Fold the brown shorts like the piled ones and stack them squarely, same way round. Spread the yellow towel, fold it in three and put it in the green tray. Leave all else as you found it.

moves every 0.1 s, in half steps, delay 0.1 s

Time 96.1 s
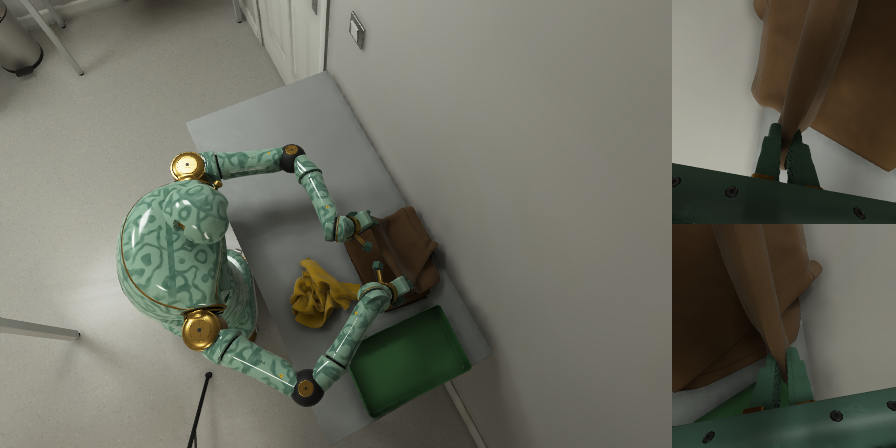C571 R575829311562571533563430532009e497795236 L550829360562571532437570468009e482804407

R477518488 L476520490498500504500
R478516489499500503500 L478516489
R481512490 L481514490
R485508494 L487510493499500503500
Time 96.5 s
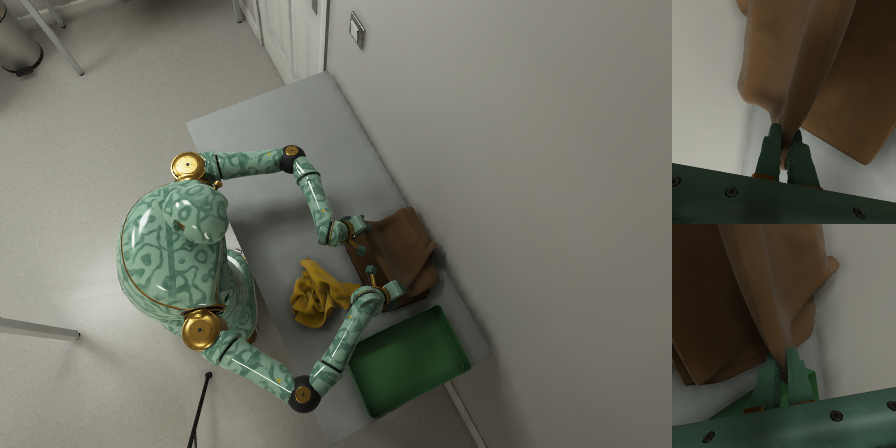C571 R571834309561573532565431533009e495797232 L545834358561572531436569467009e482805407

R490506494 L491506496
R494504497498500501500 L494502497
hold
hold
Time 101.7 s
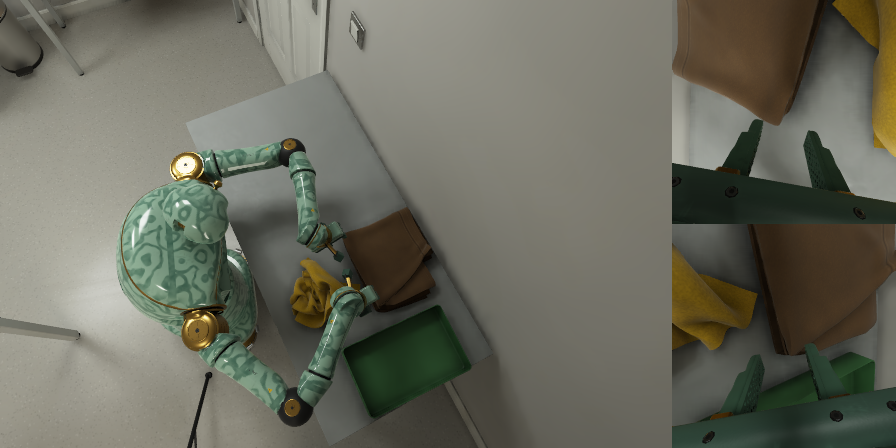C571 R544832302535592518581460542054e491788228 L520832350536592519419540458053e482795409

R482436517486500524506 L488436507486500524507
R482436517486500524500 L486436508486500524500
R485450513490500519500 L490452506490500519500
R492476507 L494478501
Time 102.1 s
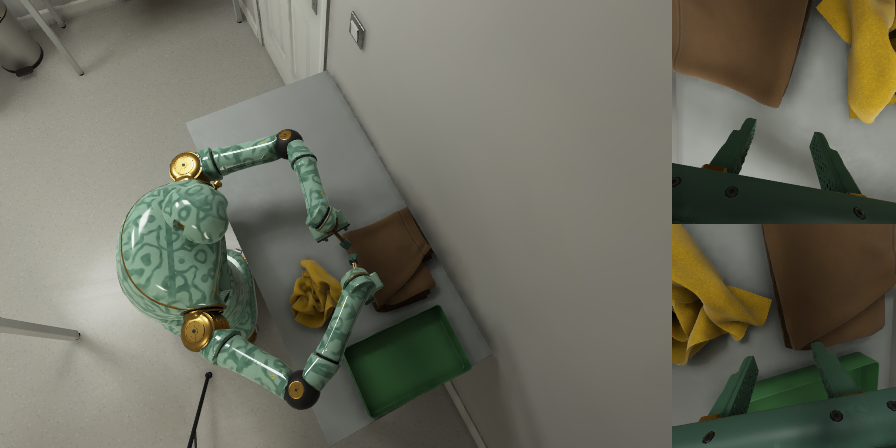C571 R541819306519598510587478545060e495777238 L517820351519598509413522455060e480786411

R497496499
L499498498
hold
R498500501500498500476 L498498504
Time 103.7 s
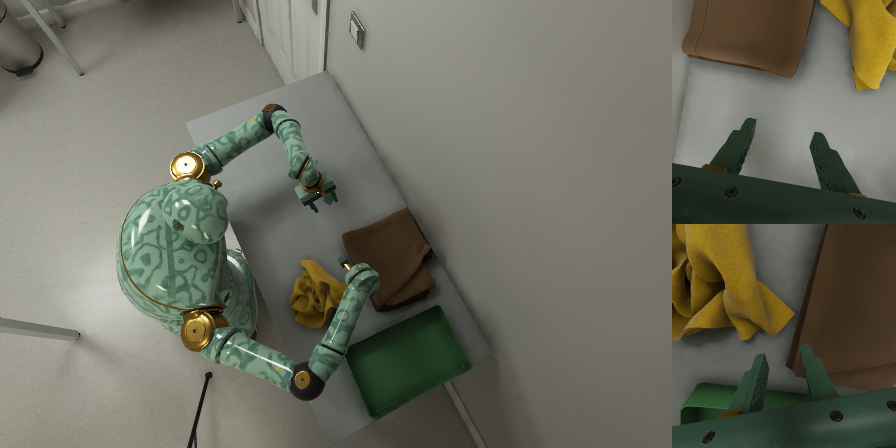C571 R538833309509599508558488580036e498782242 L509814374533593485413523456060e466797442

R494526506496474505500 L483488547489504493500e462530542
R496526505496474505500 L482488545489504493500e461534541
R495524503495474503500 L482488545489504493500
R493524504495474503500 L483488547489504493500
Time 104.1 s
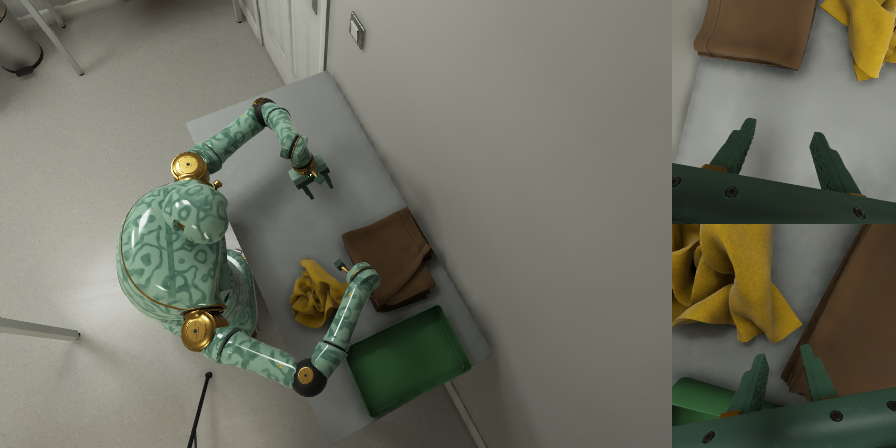C571 R537839310505600505542493591036e499783244 L505811384538589476413525457060e457804451

R494526506495474503500 L483488547486504492500
R496526505497474502500 L482488545487504493500
R496526505497474502500 L482488545489504493500
R495524503495476503500 L482488542489504493500
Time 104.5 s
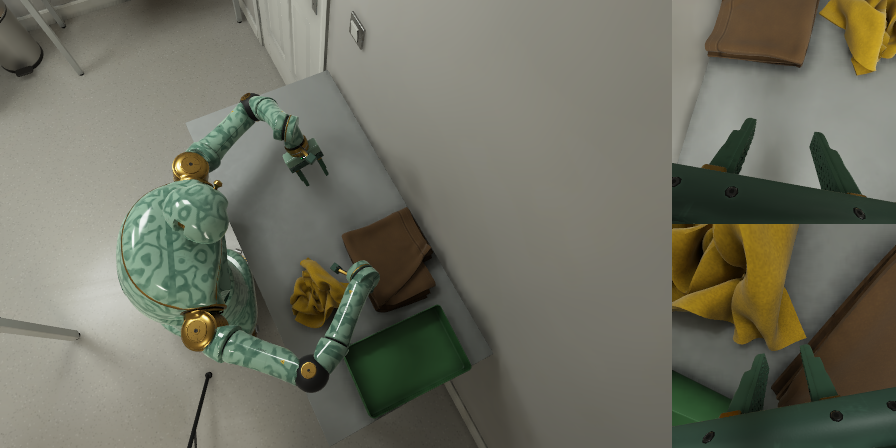C571 R537844311502600503525496597036e500785246 L502809393541585467413525457060e448808457

R495520503495480503500 L485490538490504494500e458522519
R497514502498484504500 L489492529493504495500
R497512502499488503500 L491494521495502496500
R497506502500492500500 L493494513496500498500
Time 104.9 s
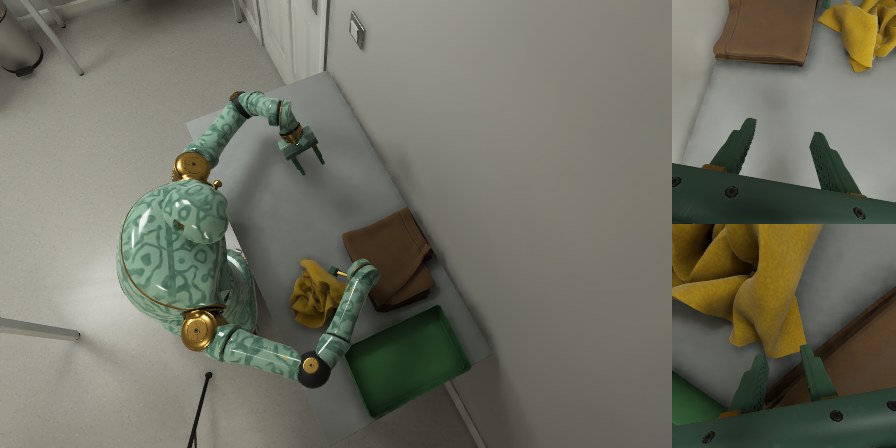C571 R536849311499600500510500599036e501786248 L499807401545580459413526457060e437813462

R498502501
hold
hold
R499498498
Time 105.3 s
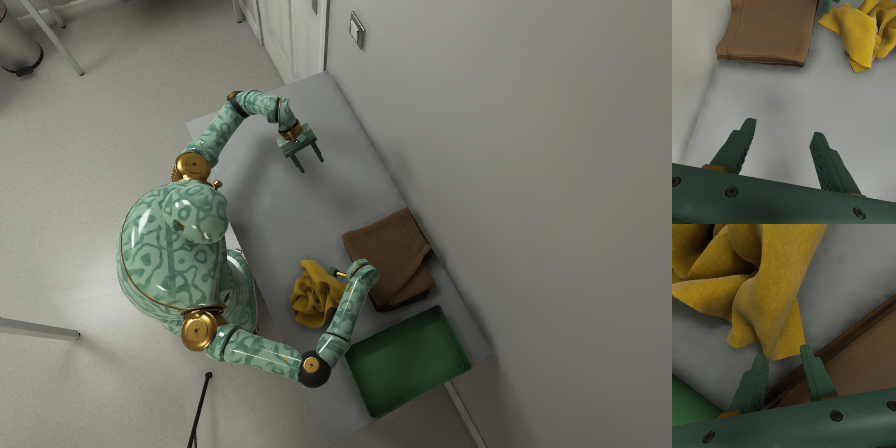C571 R536849311500600500508500600036e501786248 L499807402545579458414526457060e436813463

hold
R497500499
R498510501
R501520502
R501526502
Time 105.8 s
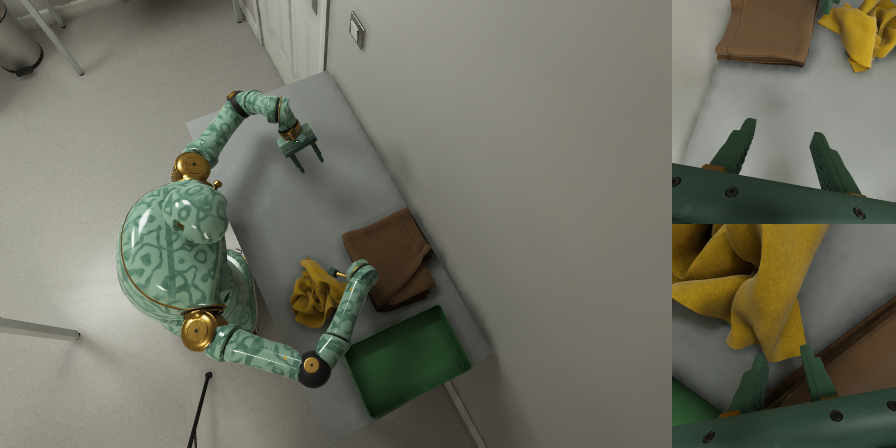C571 R536851312500600500509500600036e502788249 L499807402545579458414526457060e436813463

R500526500
R500526500
R501526502
R501526502
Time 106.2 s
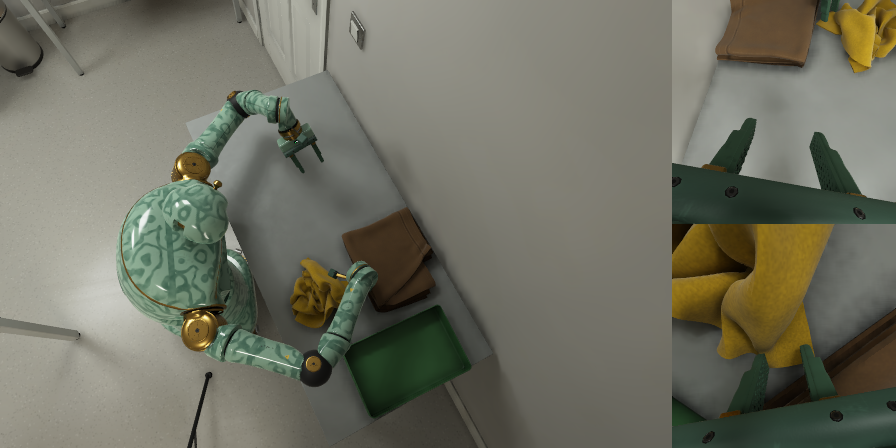C571 R536857312500600500509500600036e502791249 L499807402545579458414526457060e436813463

R501524502
R500514500
R500510500
R500510500500500500500
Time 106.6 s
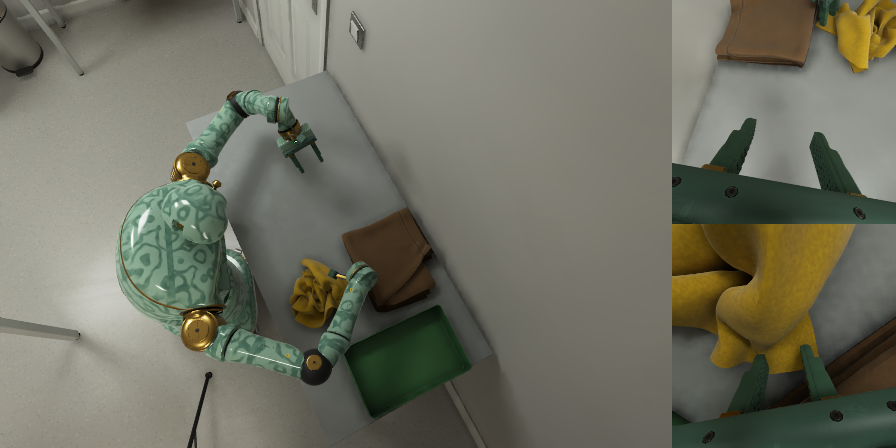C571 R536859312500600500509500600036e503792250 L499806402545579458414526457060e436813463

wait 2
R500506500
R500502500500500500496
R499502498
R498502497502500499492
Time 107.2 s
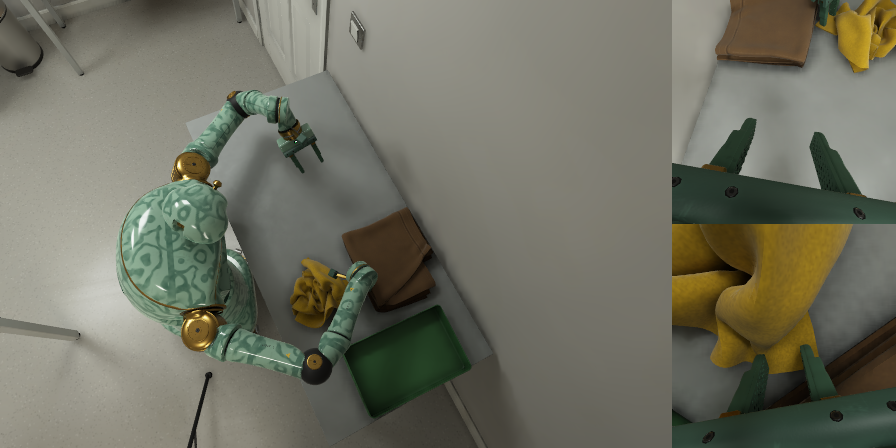C571 R537859312500600499509501600032e503792250 L499807402545579458414526457060e436813463

R499502494
R499502494500500500496
hold
R498502497500500500496
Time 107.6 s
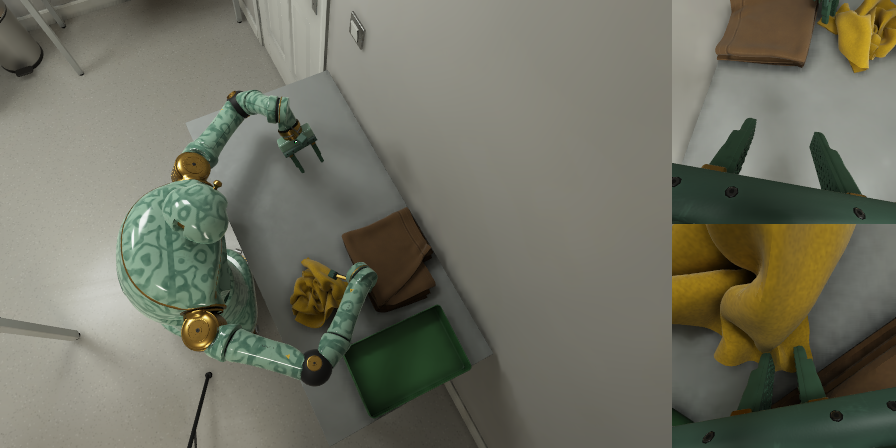C571 R537859311500600499509501600022e502792249 L499807402545579458414526457060e436813463

R499502494
R499502494500500500491
R498502492500500500491
R497502490501500502495
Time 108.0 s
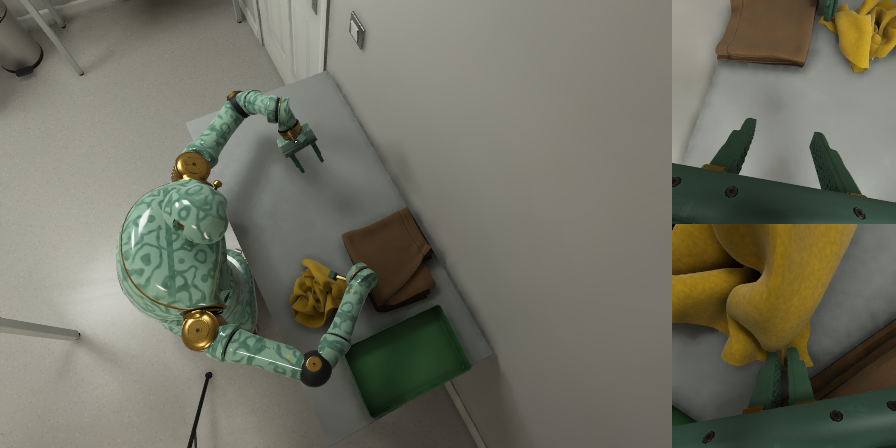C571 R537859311500600500509500600009e502792249 L499806402545579458414526457060e436813463

hold
R498504497500500500500
hold
hold
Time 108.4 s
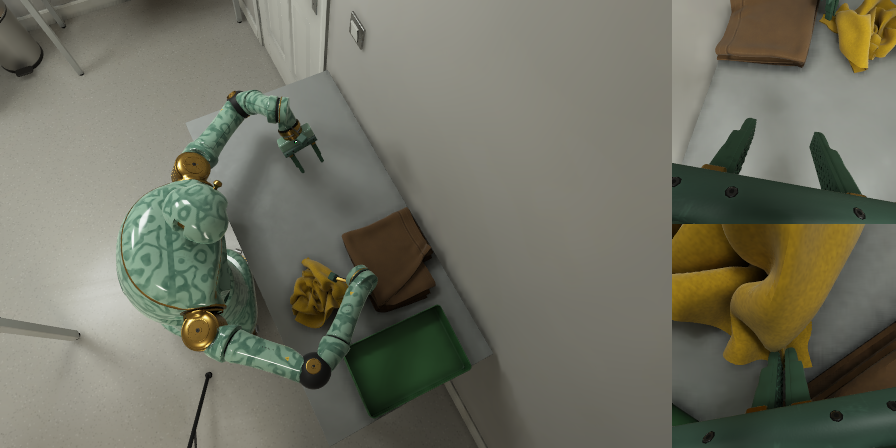C571 R536859310500600500509500600005e502792247 L499807402545579458414526457060e436813463

R496492498
R492478498502502499500
R487462501502504496500
R482448501502504496500
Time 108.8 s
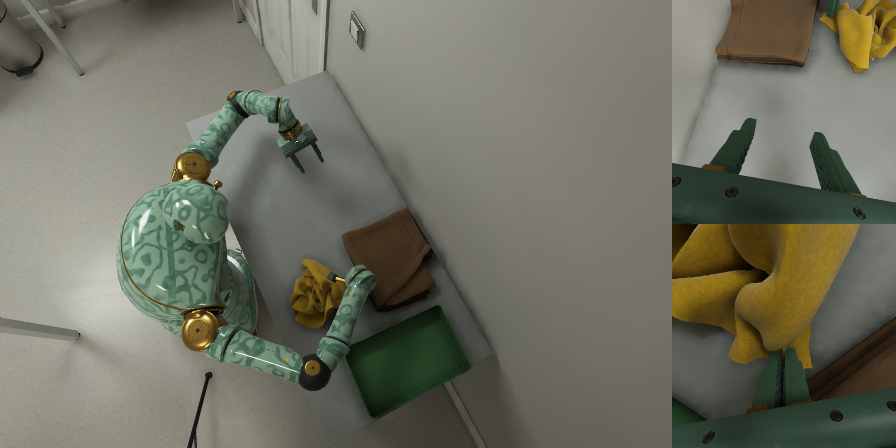C571 R535855309501600501510499599005e501790246 L499807402545579458414526457060e436813463

R479436503502504496500
R477428504502506495500
R474426508505510493500
R472426511508514491500
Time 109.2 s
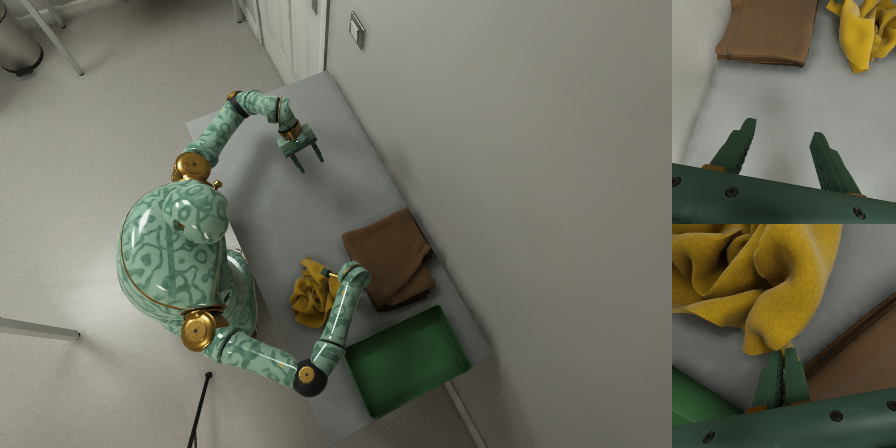C571 R530840310506600503515496599005e498782242 L499807402545579458414526457060e436813463

R472430511509516488500
R468430513511516487500
R468428516511516487500
R467430519511518487500
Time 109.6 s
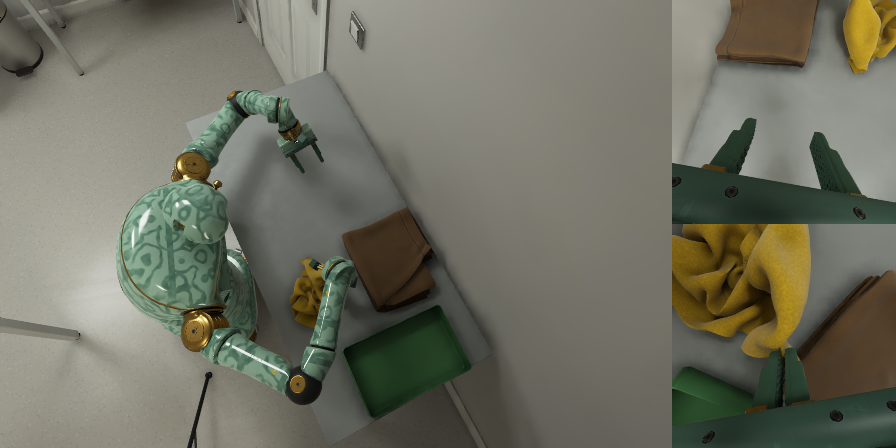C571 R523825313517598510526486596005e494776239 L499807402545579458414526457060e436813463

R468430520511518487500
R468430520511516487500
R471428521511516487500
R473428522513518486500
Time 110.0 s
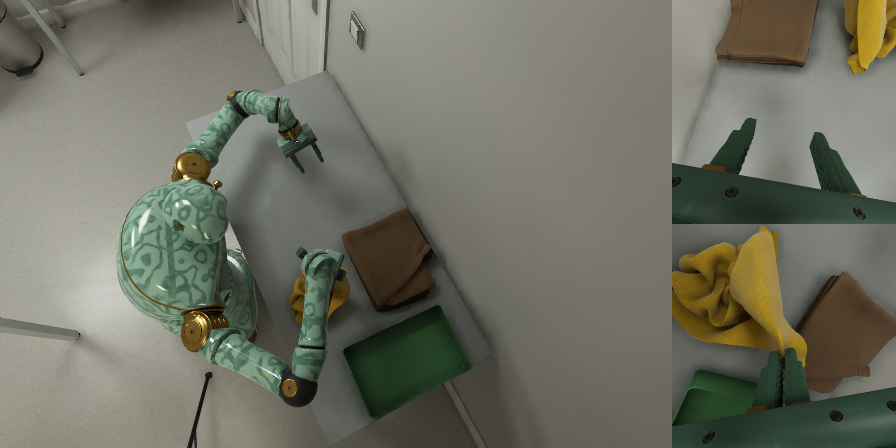C571 R517809318528595515536475590005e492769239 L499807402545579458414526457060e436813463

R476428523515518487500
R477426524518518487500
R477424524520518486500
R477426524519518485500
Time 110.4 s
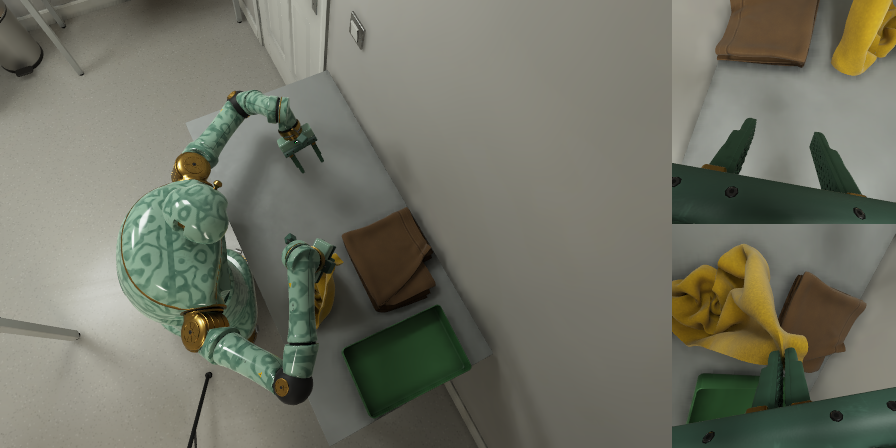C571 R511793323540589522545460580005e489762241 L499807402545579458414526457060e436813463

R480426525519518485500
R482426524520518486500
R483432523516516488500
R486444520515514489500
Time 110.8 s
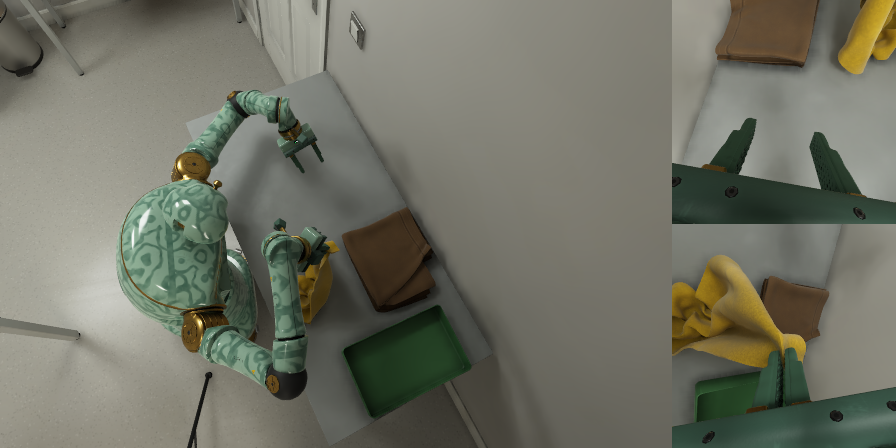C571 R507778328552581527550446567005e485755245 L499807402545579458414526457060e436813463

R490458515511510491500
R494470510508506493500
R496484505
R498494501502502499500
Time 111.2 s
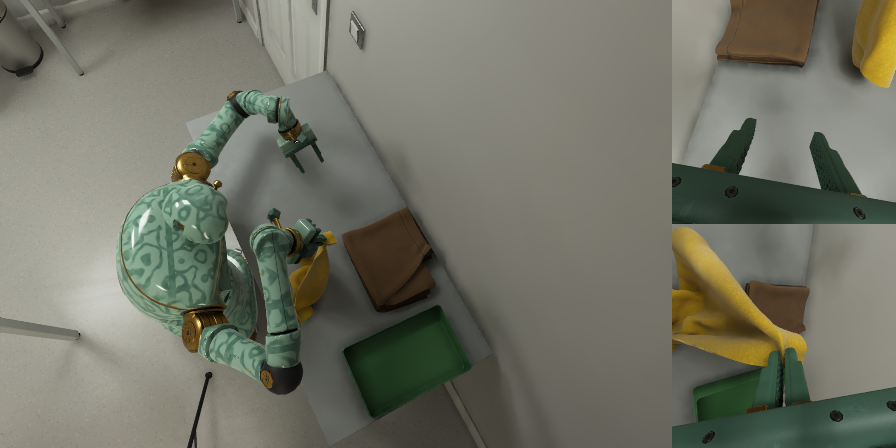C571 R506771330557577529551440561005e483751247 L499807402545579458414526457060e436813463

hold
hold
hold
hold
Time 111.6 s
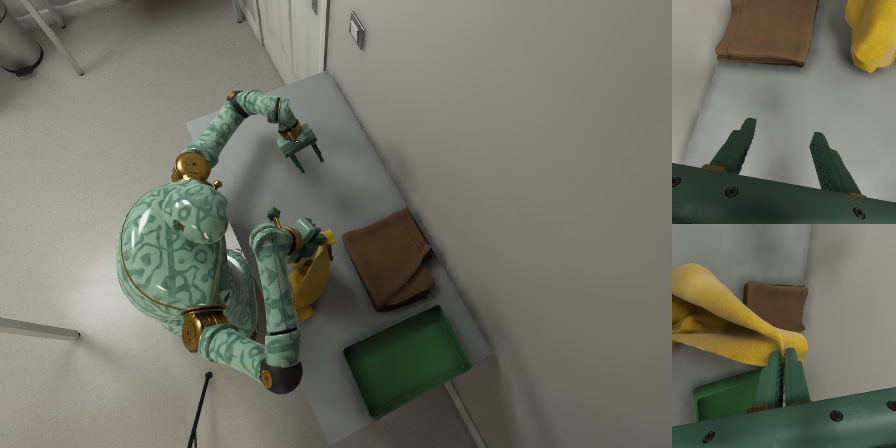C571 R506771330557577528551439561005e483751247 L499807402545579458414526457060e436813463

hold
R499500498
hold
hold
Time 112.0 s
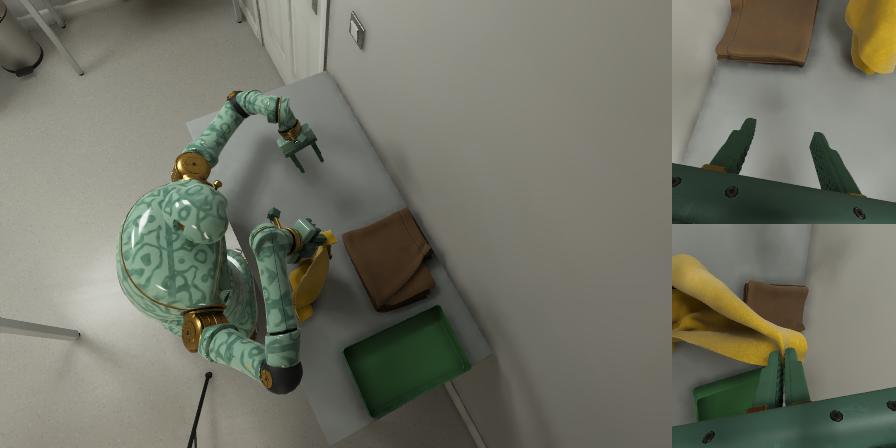C571 R506771330557577528551439561005e483751246 L499807402545579458414526457060e436813463

R498500501
hold
hold
hold
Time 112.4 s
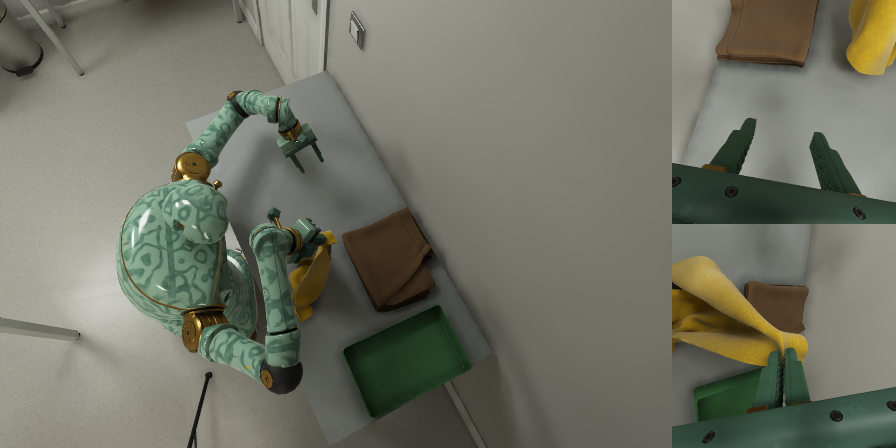C571 R506772330557577528551439561005e484751247 L499807402545579458414526457060e436813463

hold
hold
hold
hold
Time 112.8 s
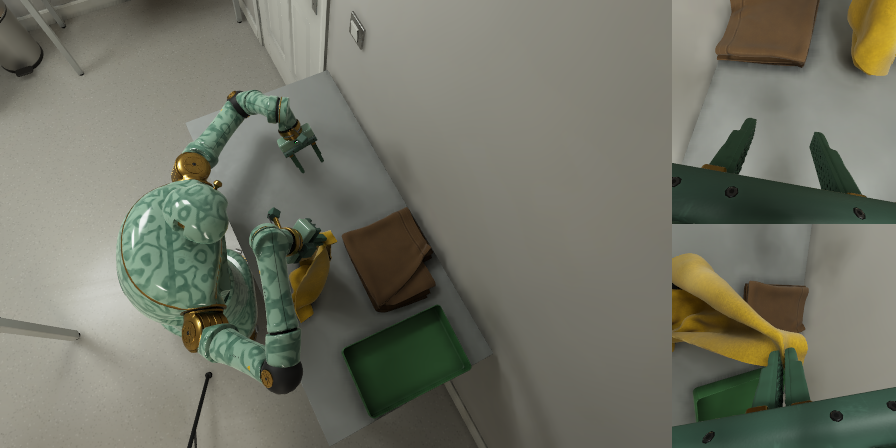C571 R506772330557577528551439561005e484751247 L499807402545579458414526457060e436813463

hold
hold
hold
R499496498
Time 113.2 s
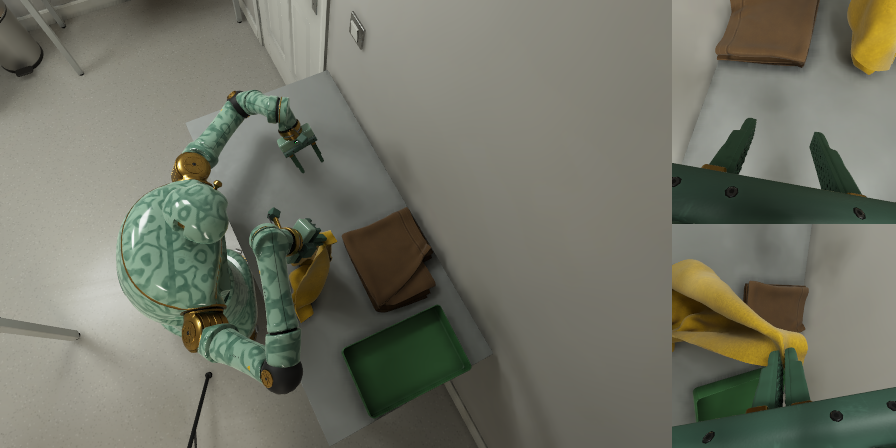C571 R506772330557577528551439561005e484751247 L499807402545579458414526457060e436813463

R500488500503502498500
R500476504507504496500
R501462506508504493500
R502450508511506491500
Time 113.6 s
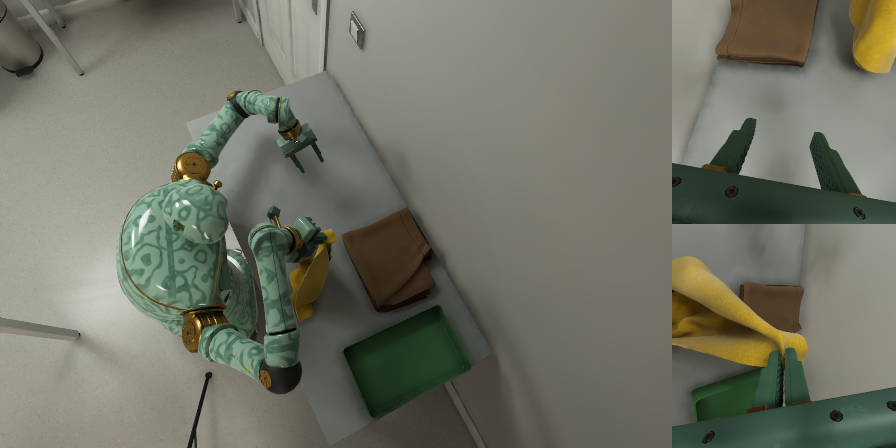C571 R506768331559575530551437558005e483751247 L499807402545579458414526457060e436813463

R503438510515508489500
R504430511516508488500
R506426510516508488500
R508424509516510488500
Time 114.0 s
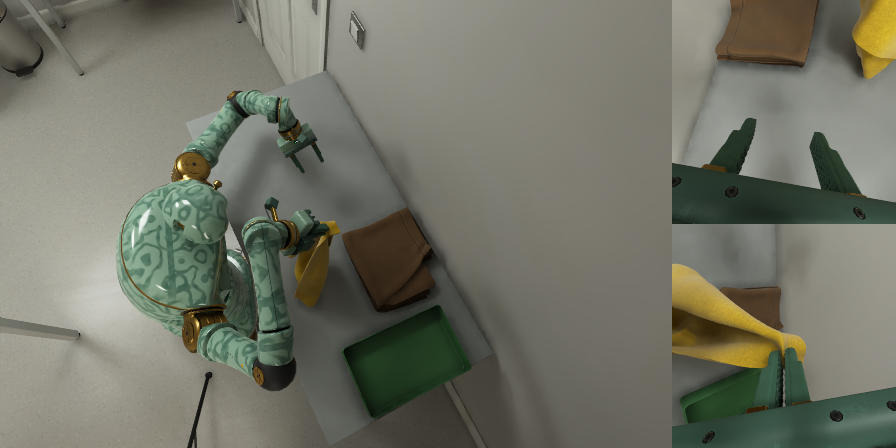C571 R507753334567566534549426547005e479745249 L499807402545579458414526457060e436813463

R508424509516510488500e496488521
R507426508518510487500e500492521
R510428506519510489500
R510426506520508491500
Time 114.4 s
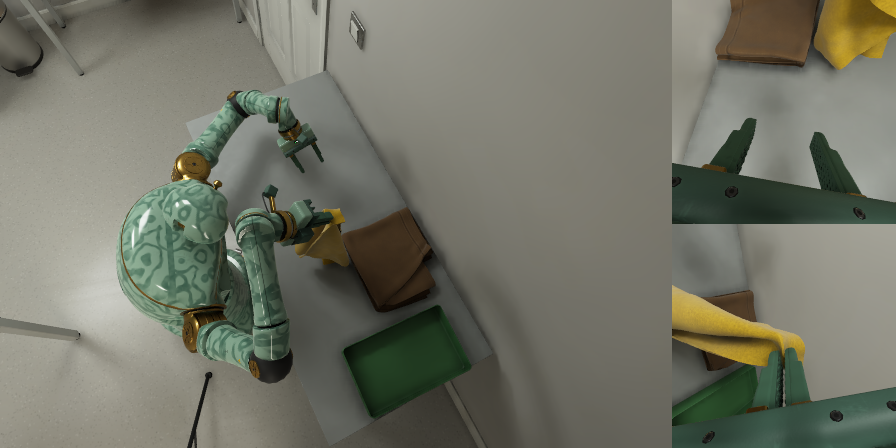C571 R509737335574556537546418533005e477742253 L499807402545579458414526457060e436813463

R508424507520508491500
R507426505520508491500
R507426505521508493500
R509426504521508493500
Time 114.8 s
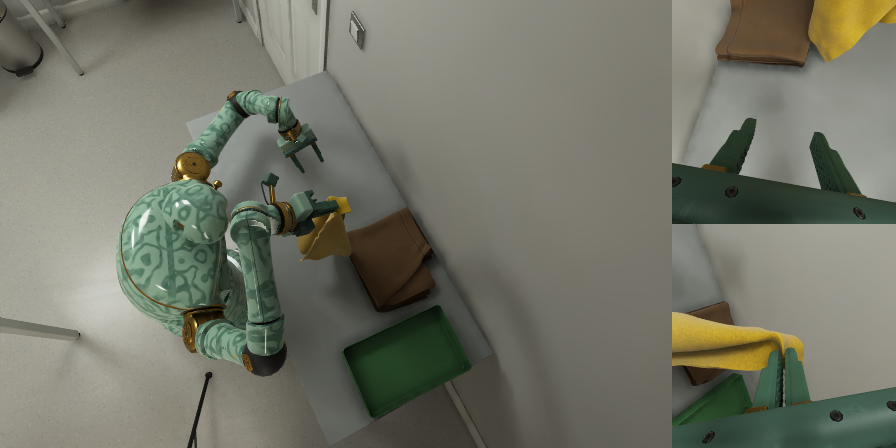C571 R512721337579547540543412518005e474738257 L499807402545579458414526457060e436813463

R507434505517506493500
R505444504514506492500
R504458502510506494500
R503470501510504497500
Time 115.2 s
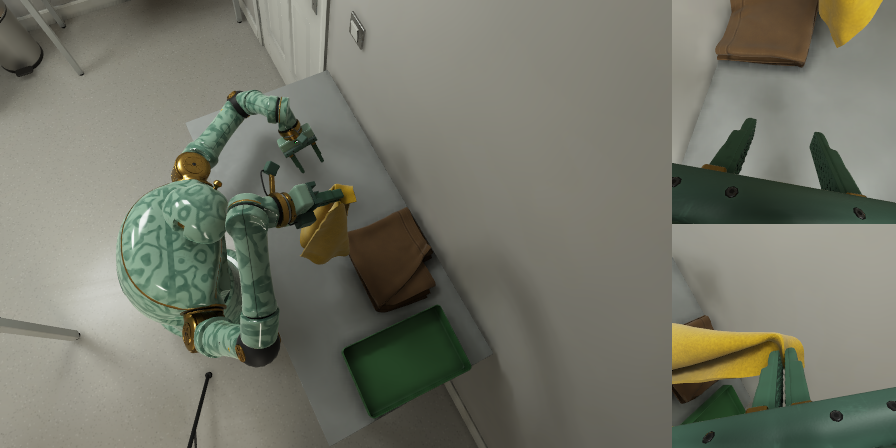C571 R513709338582539541540409506005e471735262 L499807402545579458414526457060e436813463

R502484499
hold
R499498498
hold
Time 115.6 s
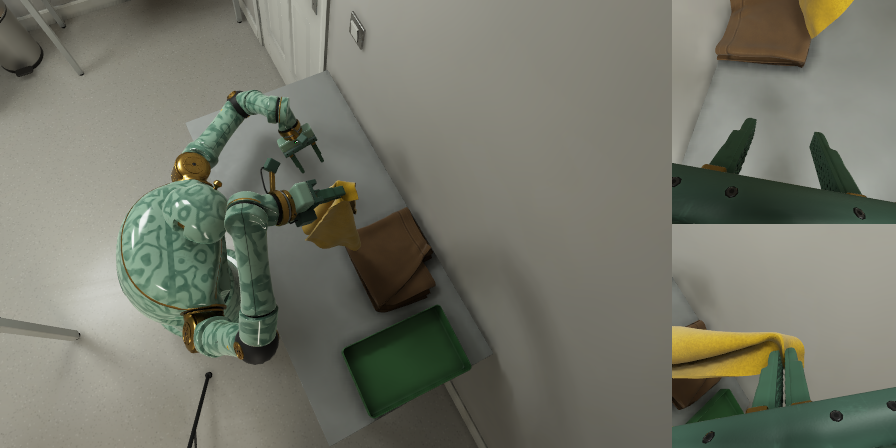C571 R514707338583538541540408504005e470735262 L499807402545579458414526457060e436813463

hold
hold
hold
hold
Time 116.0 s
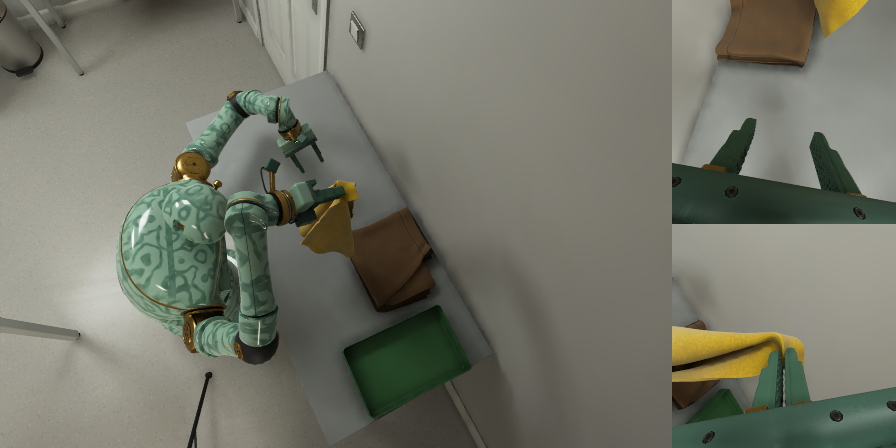C571 R514707338583538541540408504005e470735262 L499807402545579458414526457060e436813463

hold
hold
hold
hold
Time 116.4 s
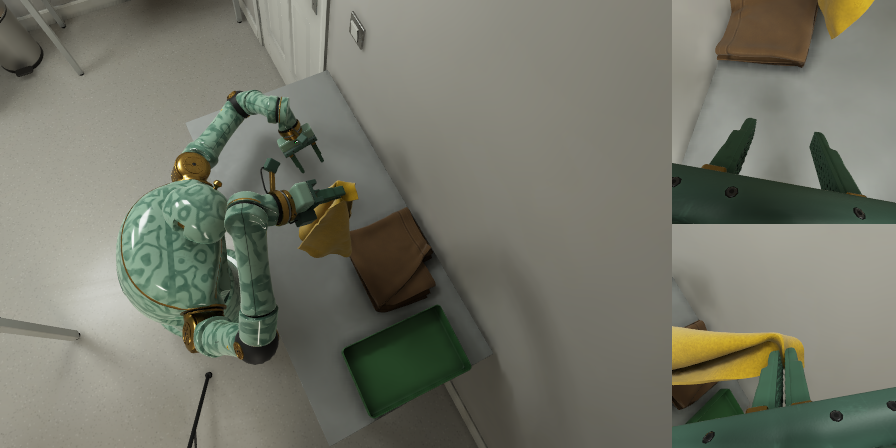C571 R513707338583538541540408504005e470735262 L499807402545579458414526457060e436813463

hold
hold
hold
hold
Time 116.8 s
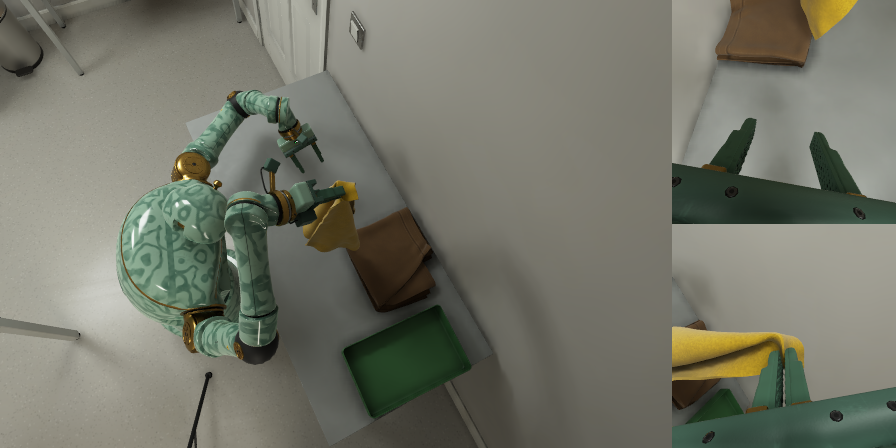C571 R514707338583538541540408504005e470735262 L499807402545579458414526457060e436813463

hold
hold
hold
hold
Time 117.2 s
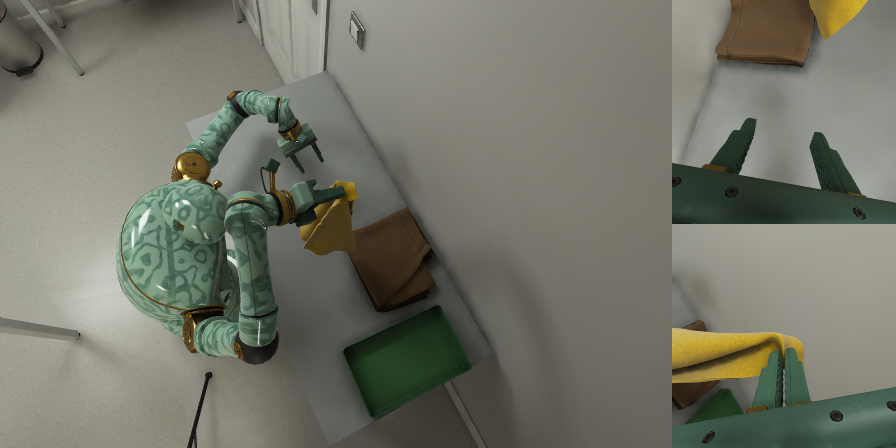C571 R514707338583538541540408504005e470735262 L499807402545579458414526457060e436813463

hold
hold
hold
hold
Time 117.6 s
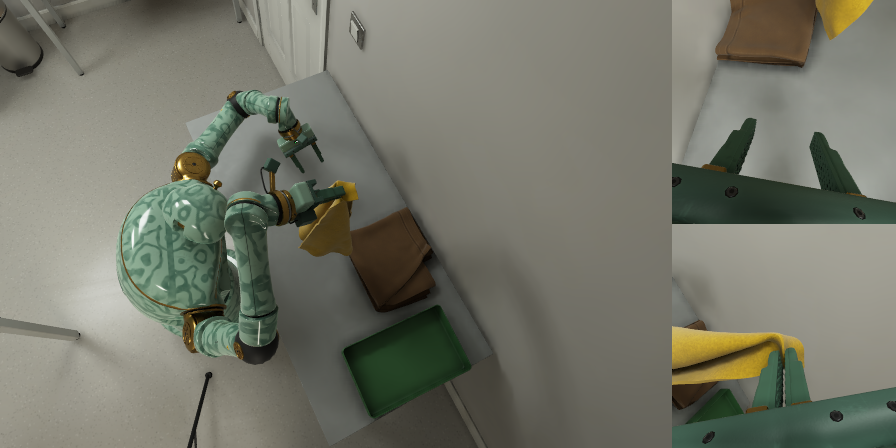C571 R513707338583538541540408504005e470735262 L499807402545579458414526457060e436813463

hold
hold
hold
hold
